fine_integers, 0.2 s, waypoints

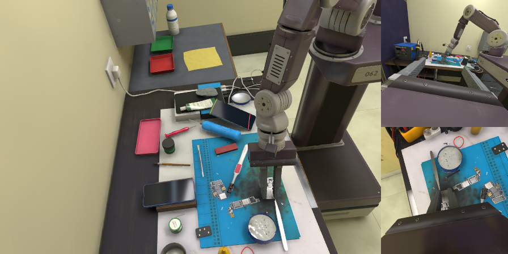R 403 -448 21, 42 -4 -91, -8 -100 0, 20. L 411 102 233, -3 -100 -7, -99 4 -11, 110. Camera 745 -611 699, -67 -4 -74, 6 99 -11
40339,-44809,2101,30469,-1197,6727,1956,41060,10216,23251,11799,-13572,12278,11000

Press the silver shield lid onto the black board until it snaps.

40323,-44825,2301,30455,-1045,6886,1593,41062,10187,23261,11791,-13574,12286,11000
